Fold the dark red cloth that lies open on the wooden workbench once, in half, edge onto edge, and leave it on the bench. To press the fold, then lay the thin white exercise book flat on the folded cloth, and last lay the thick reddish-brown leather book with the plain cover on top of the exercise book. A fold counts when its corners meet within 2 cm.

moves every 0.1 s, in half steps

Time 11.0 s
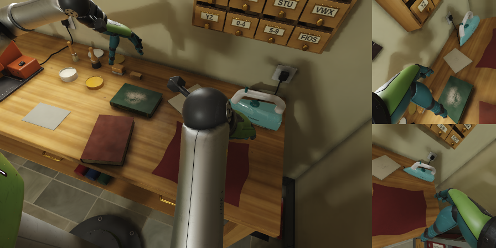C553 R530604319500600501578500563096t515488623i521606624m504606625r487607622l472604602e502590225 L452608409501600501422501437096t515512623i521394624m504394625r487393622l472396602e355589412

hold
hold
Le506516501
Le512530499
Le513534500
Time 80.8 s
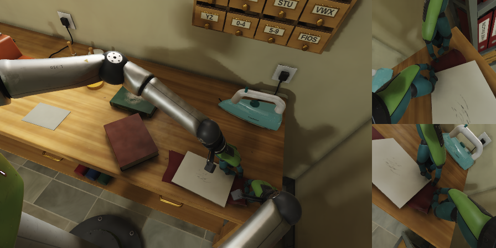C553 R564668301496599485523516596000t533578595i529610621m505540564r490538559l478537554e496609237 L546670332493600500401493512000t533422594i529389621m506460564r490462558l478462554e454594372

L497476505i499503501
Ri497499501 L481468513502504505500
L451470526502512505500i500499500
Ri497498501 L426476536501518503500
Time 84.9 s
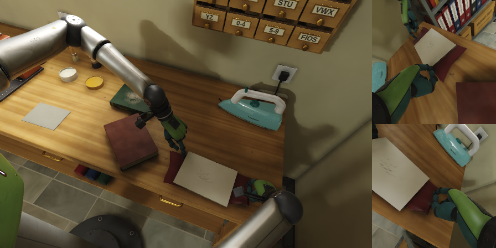C553 R566668302495599485529516594000t533578595i530608621m505540564r490538559l478537554e496608239 L497670357490599506414488549000t533422594i529390622m506460564r490462558l478462554e415588408

R505506498498506499500i496499501
hold
Ri496499501
R503506497496502500500
Ri497500500 Li500503500
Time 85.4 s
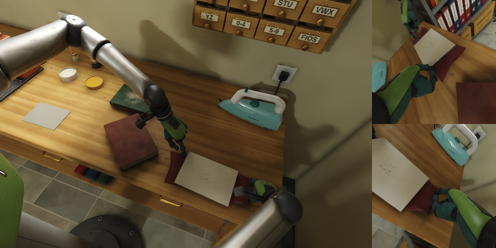C553 R566668302494599486531516594000t533578595i529609622m505540564r490538559l478537554e496608239 L497670357490599506414488549000t533422594i528390622m506460564r490462558l478462554e415588408

hold
Ri497500500
hold
hold
R502484496 L495486502
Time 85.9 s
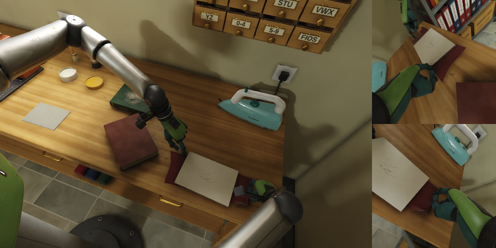C553 R566668302494599485531516594000t533578595i529609621m505540564r490538559l478537554e496608239 L497670357489599506414488549000t533422594i529390621m506460564r490462558l478462554e415588408

R497458497 L492462503
R484434497i500500501 L480436506i500501501
R463428499i502501500 L462428511499498502500i500498500
R433452502504502502500 L465446515493486506500
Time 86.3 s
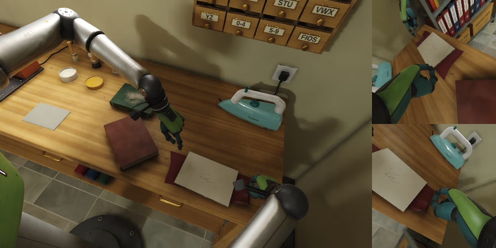C553 R563656301495599484532517593000t533578595i527610622m505540564r490538559l478537554e498606230 L492658359488599506414486549000t533422594i529392622m506460564r490462558l478462554e409583410

R404480507508504502500i502500499 L474470514486474511500
R394500511510504502500e486536421 L479486512482470511500e472492507
R392506514512504503500 L481486513482470511500
R393508517512504503500 L481486513482470511500
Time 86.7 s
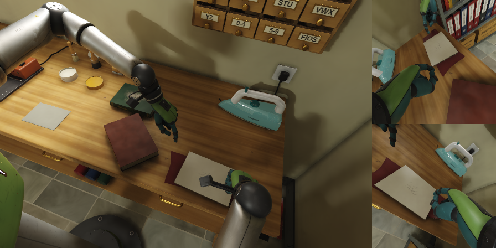C553 R541653304494599491534510593000t533578595i529610621m505540564r490538559l478537554e495614213 L487653362481598491406484532000t533422594i529391622m506460564r490462558l478462554e402581413

R391508516510504502500 L479488512482468511500
R394508515510504502500 L476490513482468510500
R396508516509504504500 L476490513482470510500
R396506516509504504500 L479490512482470510500
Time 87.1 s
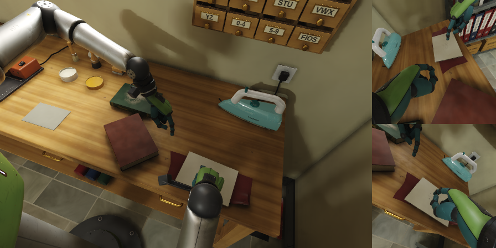C553 R517655307493600499537504593000t533578595i529610621m505540564r490538559l478537554e490621205 L482651364478594473403480511000t533422594i529391622m506460564r490462558l478462554e394581414

R394504515510504502500 L479490512482470511500
R393504513510504502500 L474490512482470511500
R390506514510504502500e477530492 L474488512482468510500
R394508515510504502500 L474490512482470510500
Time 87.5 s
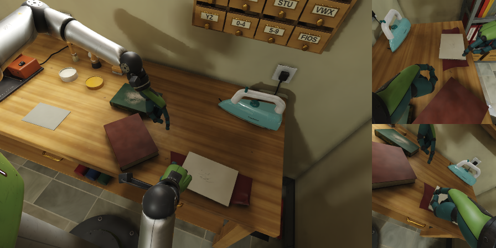C553 R494656311492599507541497591000t533578595i529610621m505540564r490538559l478537554e485628202 L476649366479587455404472491000t533422594i529391622m506460564r490462558l478462554e385581415

R396510516510504502500 L474490512480470511500
R397510514510504502500 L474490514482470511500
R404514513509504500500 L474490514482468510500
R436524510506502501500 L474490512482468510500
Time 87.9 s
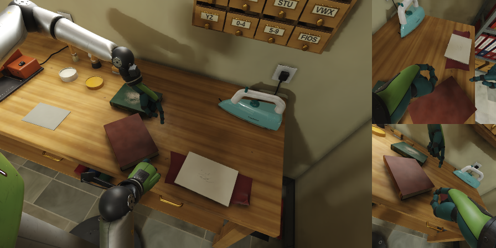C553 R471659314492599515544490589000t533578595i529610621m505540564r490538559l478537554e478638204 L470646368486578439411463474000t533422594i529391622m506460564r490462558l478462554e376581415

R471532506 L475492511482470511500
R490524502 L475492511482470511500
R497508501 L474490512482470510500
L474490512482470510500
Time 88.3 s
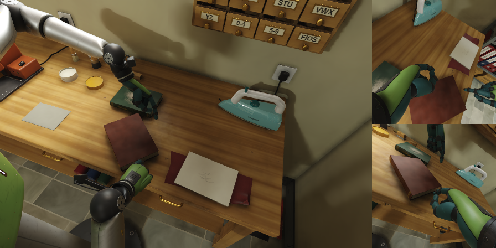C553 R467663315491598516544490589000t533578595i529610621m505540564r490538559l478537554e475641204 L465644370496568427422452460000t533422594i529391622m506460564r490462558l478462554e367581415

L474490512482470510500
L474488512481470509500
L474488512481470509500
L473490510482470511500
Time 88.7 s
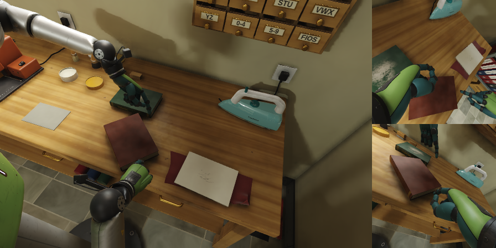C553 R468663315491598516544490589000t533578595i529610621m505540564r490538559l478537554e475641204 L460641373510557418437440451000t533422594i529391622m506460564r490462558l478462554e357581413

L472492509482470511500
L473492510482468510500
L473490510482470510500
L473490510482470511500e457504483
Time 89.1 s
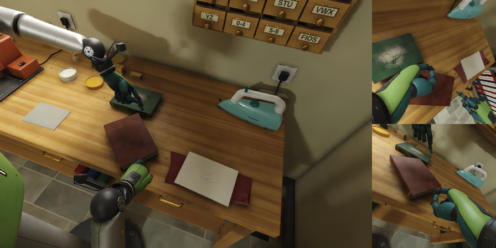C553 R468663315491598516544490589000t533578595i529610621m505540564r490538559l478537554e475641204 L454638374526547415454429447000t533422594i529391622m506460564r490462558l478462554e347580410

L473490510482470511500
L472488509482470510500
L470490508482470510500
L472488507481470509500
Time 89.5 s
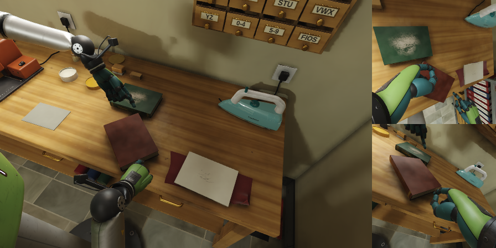C553 R468663315491598516544490589000t533578595i529610621m505540564r490538559l478537554e475641204 L448636376542538418473419449000t533422594i529391622m506460564r490462558l478462554e338581405

L475490506480470511500
L478494505482470511500
L480500504485472509500
L485514504489482506500
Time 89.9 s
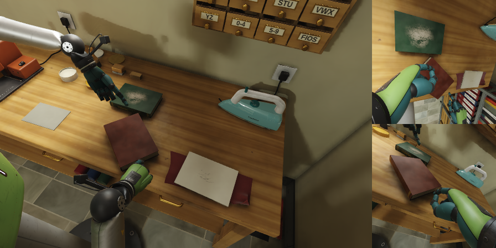C553 R468663315491598516544490589000t533578595i529610621m505540564r490538559l478537554e475641204 L444634377558531424490411456000t533422594i529391622m506460564r490462558l478462554e330580401

L489526504
L494520504
hold
hold
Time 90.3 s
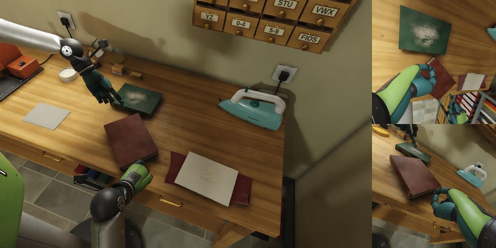C553 R468663315491598516544490589000t533578595i529610621m505540564r490538559l478537554e475641204 L442638378559529425492410458000t533422594i529391622m506460564r490462558l478462554e330580400

L500502500500498500500
hold
hold
Li500499500
Lt504498500i500494497m500501505r500500501
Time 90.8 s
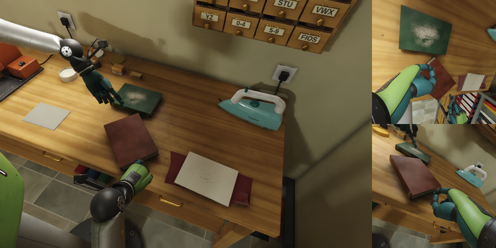C553 R468663315491598516544490589000t533578595i529610621m505540564r490538559l478537554e475641204 L443638378560529426492410458000t533422594i529390621m506460564r490462558l478462554e329580400

Lt514491497i499485492m499496534r500503515l500502506
Lt520484491i499474482m499455561r497481552l497496531
Lt517480483i498474480m499396537r493427557l488461549
Lt509482481i499483485m499394499r492394520l485420528
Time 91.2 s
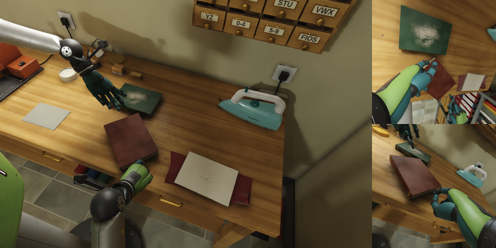C553 R468663315491598516544490589000t533578595i529610621m505540564r490538559l478537554e475641204 L443638378560529426492410458015t556404583i527361602m505386626r485418622l475441600e329580400

Lt500489488r495415486l486426501
Lt498495494i500498497l491460485
Lt499499499m500495496r500490490
R500502500 L500502500t501500500m500498498r500497496l498494494
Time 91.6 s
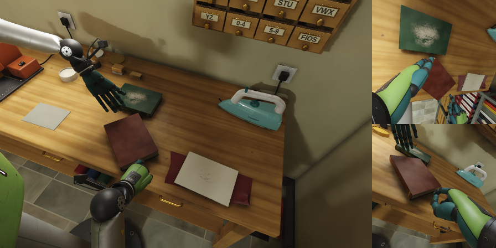C553 R468663315491598516544490589000t533578595i529610621m505540564r490538559l478537554e475641204 L443638378560529426492410458029t555396574i527357597m504347602r482357599l462383591e329580400

R498516504 L502518496l499495495e505506504
R497530507 L504536495l499496496e514506508
R495532511 L507544494t501500500e520502514
R491526516 L507544490e524500515
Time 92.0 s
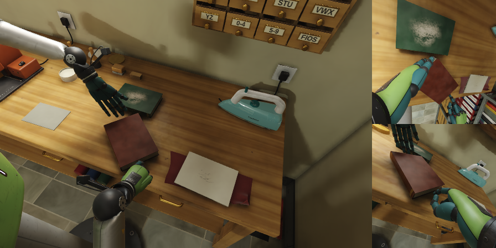C553 R467669317491598516544490589000t533578595i529610621m505540564r490538559l478537554e473643205 L444646377560529426492410458029t557396574i527357597m504347602r482355597l460378586e332580402

R490516517 L508530482t501500500l500499499
R489504519 L513514477t499500500
R489500519 L513504477
R488500521i501500500 L512500479t499500500
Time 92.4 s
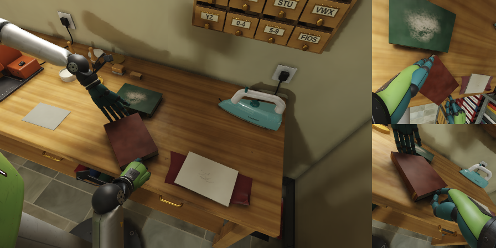C553 R465670321491598516544490589000t533578595i526606622m505540564r490538559l478537554e472645209 L446648372560530426492410458030t556396574i527357597m504345600r482354596l460377585e337580404

R486500522i502501500 L510498478m500501502
R484502521i503504499 L513498475m500501502r500501502
R485504517i507506499 L512500479r500502502
R486502511i510510498 L508498484i500502503m500505507r500503504l500502503
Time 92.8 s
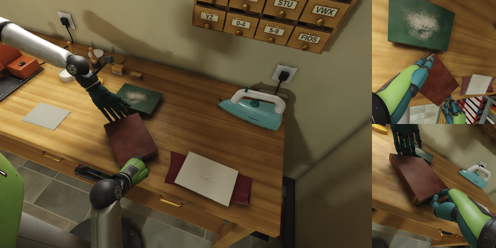C553 R464669323492598517546489588000t533578595i520598624m505540564r490538559l478537554e471646212 L447648371560533427494411455033t556396574i527354593m504342596r483351592l460375582e338580406

R488492508i512509498 L507486485m500506508r500504506l500503504
R490478508i514515495 L507472485i499503504m500508509r500506508l500504504
R494462508i515517494 L512462483i499504506r500506507l500504505
R498452504i515519493e525478512 L515456481i500505506m500509510r500506508l500504505
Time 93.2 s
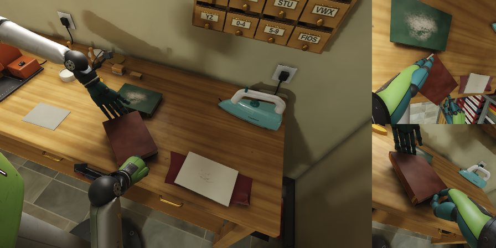C553 R464665323492599515547491588000t533578595i522599625m505540564r490538559l478537554e473645213 L447643371560534427495411454033t556396574i527353593m504342596r482351592l460375582e337580405

R503452503i512521492 L520458476i500504505m500508509r500507508l500505505
R503460503i514521491 L522464475r500508509l500504504
R497474507i515521490 L519478478i500505506m501508509r500508509l500504505
Ri516521490 L512490479m501511512r500509510
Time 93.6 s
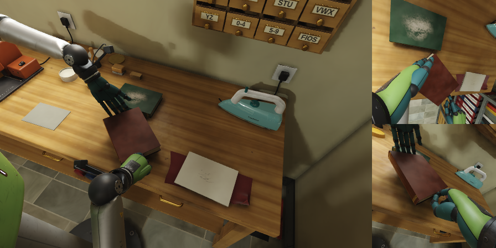C553 R467660321492599514547491588000t533578595i522603624m505540564r490538559l478537554e476642213 L450638370560535428495411454033t556396574i527354594m504343597r482352593l460376583e338580405

Ri517521490 Li500506507m501511513l500505506
Ri517519491 Lm501512513r500510511l500504504
R491490509i518519490 L513494477i500507507m501510512
R513490500504488500500i520519490 L530494468490500493500i500507508m501512513r501510511l500504504
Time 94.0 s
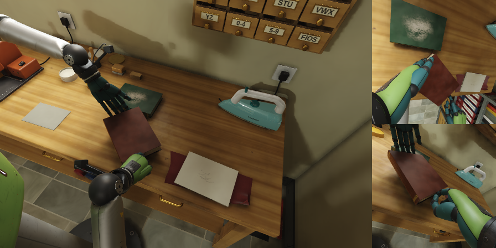C553 R467660321491599514547492588000t533578595i523604623m505540564r490538559l478537554e476642213 L450638370560535428496412453032t556396574i527355595m504344598r482353594l460377584e338580405

R540490490504484500500i521520489 L554494454488498492500i500508508m501513513r501511512l500505505
R566492482504482500500i522520488 L577494443488496492500i500508508m501513513r501511512
R577490480506480501500i523520488 L586494438488494492500i500508508m501513514r501512512
R585488477506480501500i524521487 L591492432488492492500m501513513l501504504
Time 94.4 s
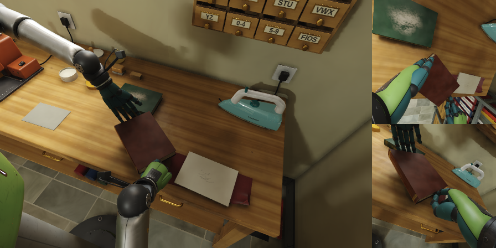C553 R485660314491599513542492591000t533578595i524606623m505540564r490538559l478537554e480635204 L464638362564536432499412452030t556396574i527357597m505345600r482354596l460378586e354581412

R588488476506480501500i525521486 L594492429488492492500i500508508m501513513r500512512
R587488478506478501500i525520486 L595492431487492490500m501513513l501503503e622502516
R583488481507478499500i526520486 L592494434487492490500i499507508m500513513e617506508
R560488490507482499500i527521485 L574492444487496490500l500502502e586532500
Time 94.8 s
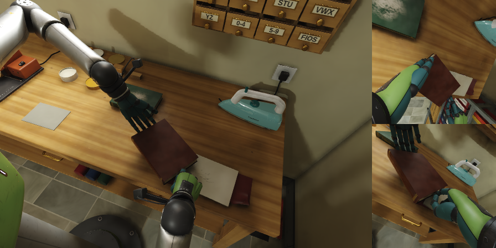C553 R507660306490599512535492593000t533578595i525607622m505540564r490538559l478537554e485627196 L482638353569537438503412452030t556396574i527357597m505346601r483355597l461379587e378582416

R537488497506484501500i527521484 L557492453487498490500i499507507m500513513e551564495
R523488502506484501500i528522484 L547492460488498488500i499507507m500514513l500501502e535580490
R525490503506484501500 L549492461488498488500i499507507l500501501e533584485
R530490501506484501500 L555492457488498488500l500501501e541592477
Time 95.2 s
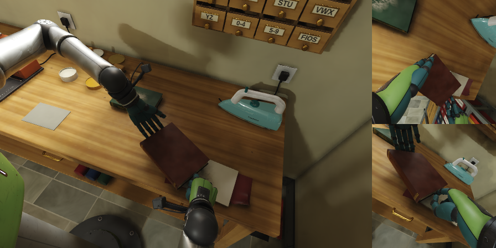C553 R516660302489599512532492594000t533578595i525611621m505540564r490538559l478537554e486624195 L490638348571537440505413452030t556396574i527357597m504346601r482355597l460379587e388596414

R551488495506482501500 L574492448488496488500m500514514e563616459
R575488486504478500500i527519484 L593492437486494487500e583628439
R584488484504478500500 L601492434486492487500l500500501e591616425
R581488487506478501500 L597492437486492487500m501515514e586592423
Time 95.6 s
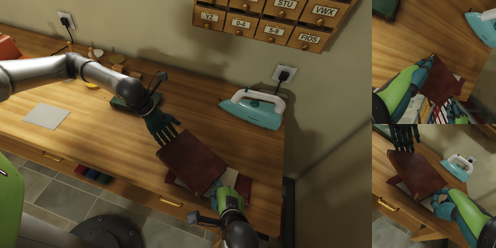C553 R536660296488599511526492596000t533578595i525612621m505540564r490538559l478537554e489620198 L506638340575537445508413452030t556396574i527357597m504346601r482355597l460378587e404617403

R572496487506478501500i527518485 L592498439486494487500l501500500e576572425
R557508491506480501500i527517485 L582508445488496488500r501511511l501503503e560558431
R530522501 L559522457l500500499e531556442
R507532508 L537530467m500515514e504554453
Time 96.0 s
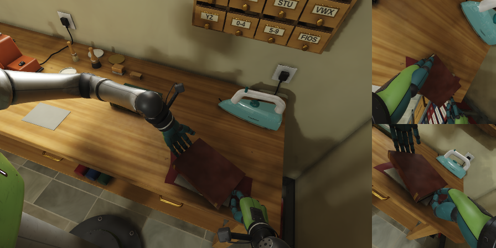C553 R550664290487599511521492597000t533578595i525610621m505540564r490538559l478537554e492618204 L519643334577537448510412453029t556396574i527357597m505346601r482355598l460378586e417629390

R493528515i527517486 L524526476l500499499e492546465
R487518518i527518486 L518516480m500515514e488536474
L515504481l500499499
Ri527518486 Li499506506
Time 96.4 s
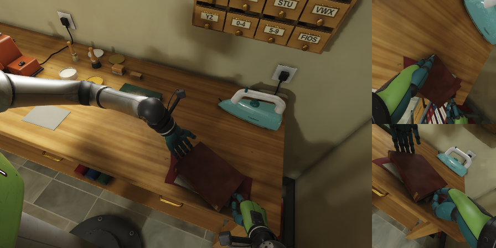C553 R551668290488599512521491597000t533578595i526611620m505540564r490538559l478537554e491620206 L520647333578537449510412453029t556396574i527357597m505346602r482355597l460377585e417634386

R482496520i527517486
Ri527516487
Lm500516514
R483496518 L511494481
R491496511 L508494484e487518490
R498496504 L503494488i498505506m500516515e482524487
